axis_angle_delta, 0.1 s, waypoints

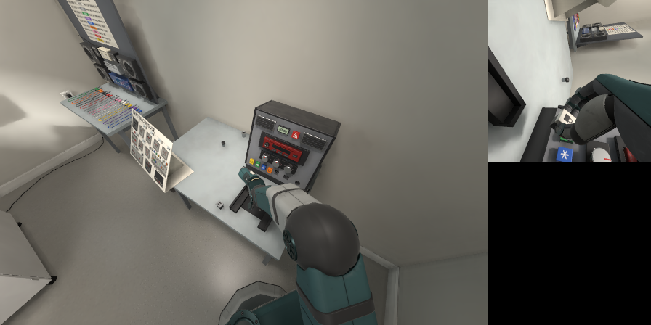R 154 674 106, 50 45 -74, -50 85 18, 19, tips 15 31 124, 21 64 125, 4 65 125. Base. Head 70 51. Camera -34 245 786, 21 59 -78, 94 -33 0

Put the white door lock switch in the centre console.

position: 7.0 -5.1 0.1; rotation: 0.29 -0.94 0.17 27.8; gripper: 0.4; thumb: 0.2 1.9 -0.7; index: -0.1 -1.3 -0.5; middle: 0.0 -0.8 -0.3
base: 0.0 0.0 0.0
head: -0.6 0.0
